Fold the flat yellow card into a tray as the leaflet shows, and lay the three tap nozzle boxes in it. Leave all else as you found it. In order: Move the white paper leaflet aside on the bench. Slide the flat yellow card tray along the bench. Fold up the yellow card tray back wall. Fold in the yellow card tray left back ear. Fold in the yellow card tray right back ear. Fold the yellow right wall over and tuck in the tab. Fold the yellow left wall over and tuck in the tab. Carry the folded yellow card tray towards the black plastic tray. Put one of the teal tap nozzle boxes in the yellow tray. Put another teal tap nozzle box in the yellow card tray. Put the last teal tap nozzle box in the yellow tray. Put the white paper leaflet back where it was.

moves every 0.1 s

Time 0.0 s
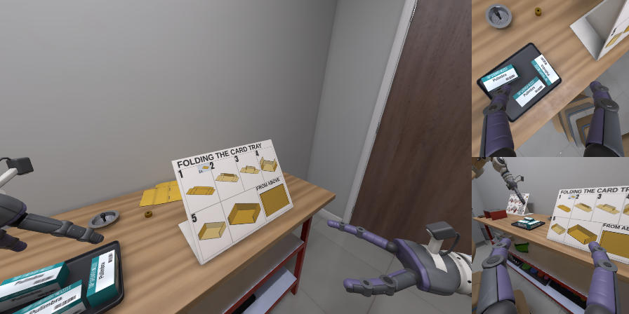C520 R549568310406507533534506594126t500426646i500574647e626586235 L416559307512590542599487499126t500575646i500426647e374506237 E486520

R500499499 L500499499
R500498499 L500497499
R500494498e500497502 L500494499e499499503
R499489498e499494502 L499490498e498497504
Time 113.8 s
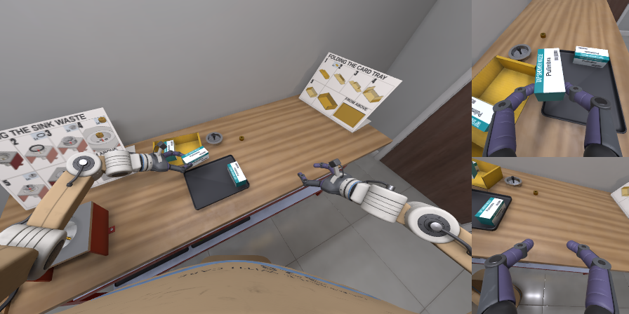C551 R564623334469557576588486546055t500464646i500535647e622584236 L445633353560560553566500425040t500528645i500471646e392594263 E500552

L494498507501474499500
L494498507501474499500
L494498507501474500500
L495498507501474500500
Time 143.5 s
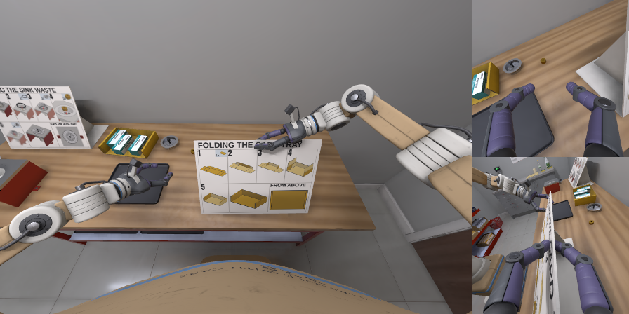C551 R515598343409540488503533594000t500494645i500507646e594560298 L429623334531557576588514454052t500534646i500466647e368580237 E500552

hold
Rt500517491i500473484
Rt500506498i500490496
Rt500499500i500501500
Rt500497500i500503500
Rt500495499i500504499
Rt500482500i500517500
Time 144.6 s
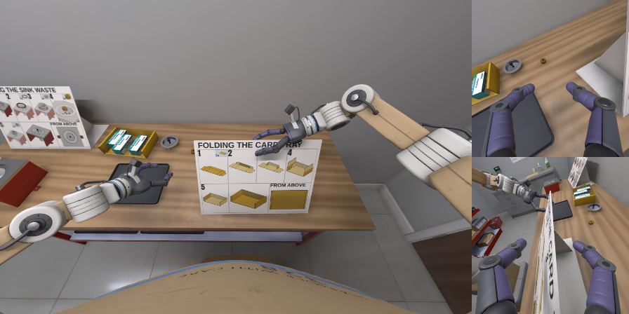C551 R515598343409540489503533594088t500447646i500552647e594560298 L429623334531557576588514454052t500534646i500466647e368580237 E500552

Rt500487500
hold
Rt500498500
hold
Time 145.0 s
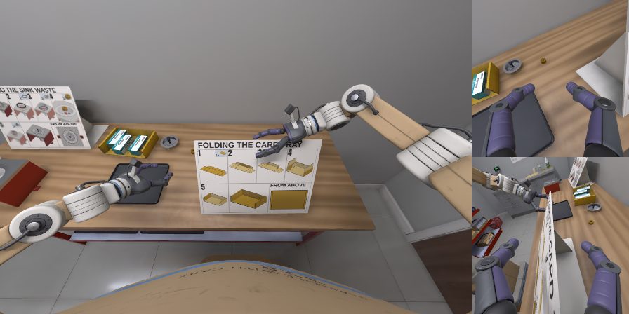C551 R515598343409540489503533594104t500439646i500560647e594560298 L429623334531557576588514454052t500534646i500466647e368580237 E500552

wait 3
R501498498
hold
R501498499
hold
hold
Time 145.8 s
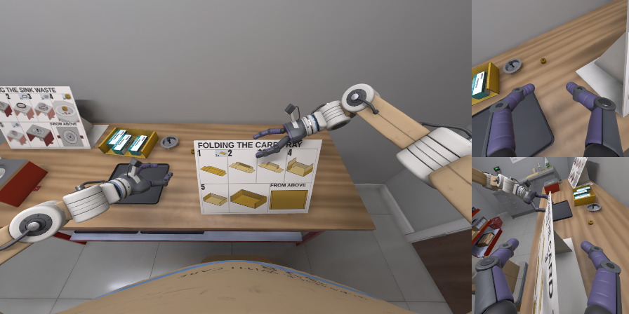C551 R515598343409540489503533594105t500439646i500560647e594560299 L429623334531557576588514454052t500534646i500466647e368580237 E500552

R501495499
R505481506e500481506
R510466514e499466510
R516457516503502500500e505466507
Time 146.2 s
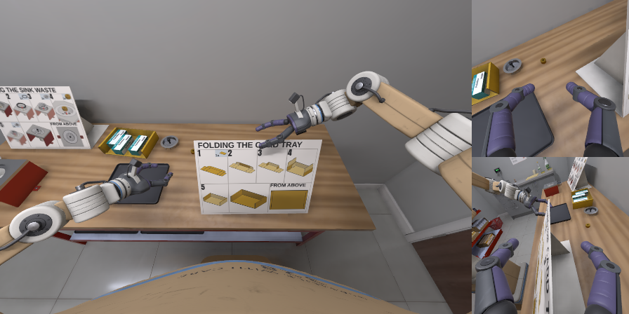C551 R518589347409540489503532595105t500439646i500560647e594553300 L429623334531557576588514454052t500534646i500466647e368580237 E500552

R520460510506503499500e516476499
R529470495510506497500e539499479
R538482482515509496500
R545490473518511495500
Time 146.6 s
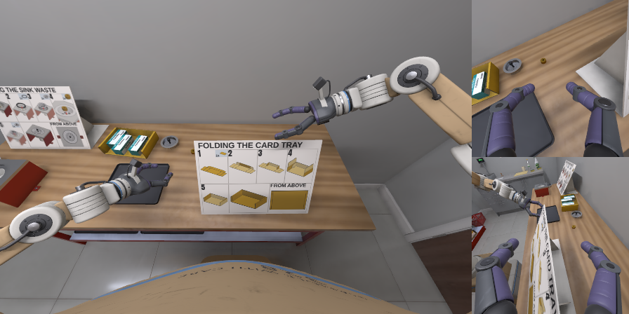C551 R528580346410545502512519597105t500439646i500560647e609552292 L429623333531557576588514454052t500534646i500466647e369580237 E500552

R548492469520512494500
R549493466521512494500
R548493465522512494500
R535494472517508495500
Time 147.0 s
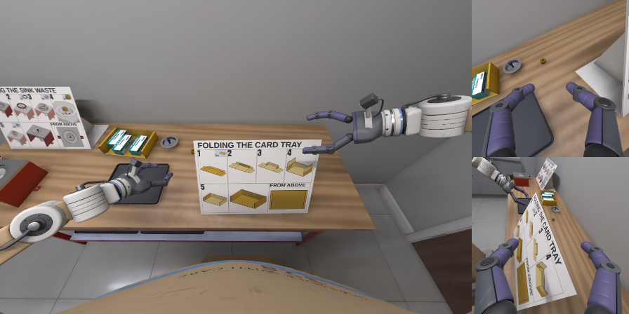C551 R550577334419548535532485594105t500438646i500560647e631553265 L429623334531557576588514454052t500534646i500466647e368580238 E500552

R515496485508503498500
hold
hold
hold
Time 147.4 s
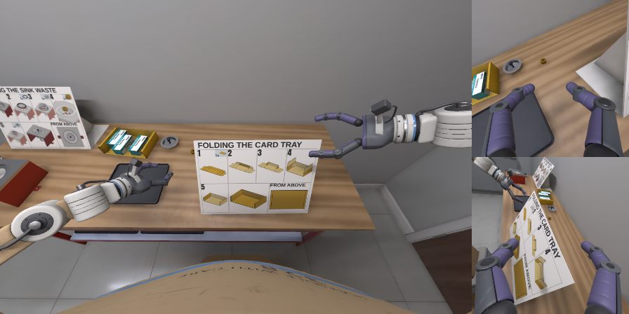C551 R552576332420547537533481593105t500438646i500560647e635551257 L429623334531557576588514454052t500534646i500466647e368580238 E500552

hold
R500499497
R501499497
hold
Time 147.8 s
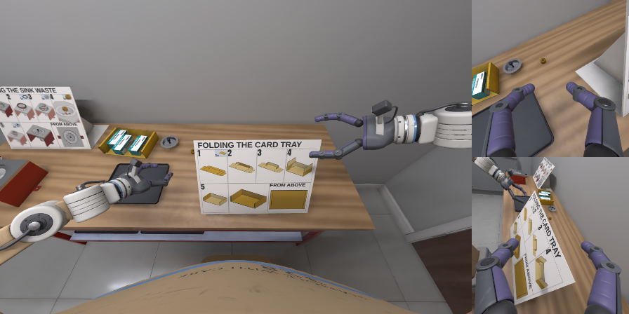C551 R552576332420547537532481593105t500438646i500560647e635550257 L429623334531557576588514454052t500534646i500466647e368580238 E500552

R500499498
hold
hold
hold
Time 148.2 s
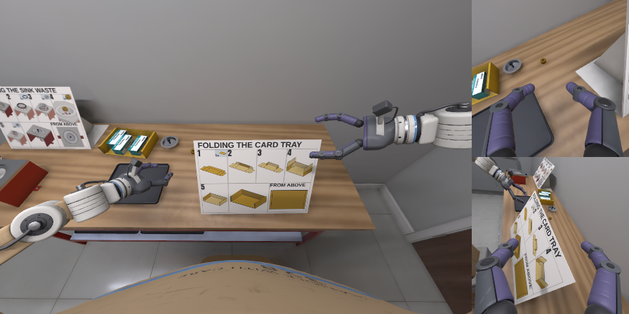C551 R552577332420547537532481593105t500438646i500560647e635550257 L429623334531557576588514454052t500534646i500466647e368580238 E500552

hold
hold
hold
hold
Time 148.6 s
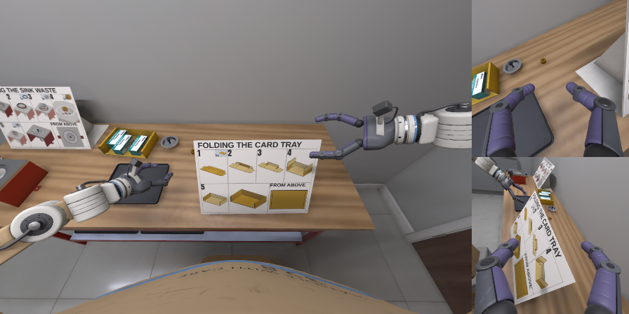C551 R552577332420547537532481593105t500438646i500560647e635550257 L429623334531557576588514454052t500534646i500466647e368580238 E500552

done
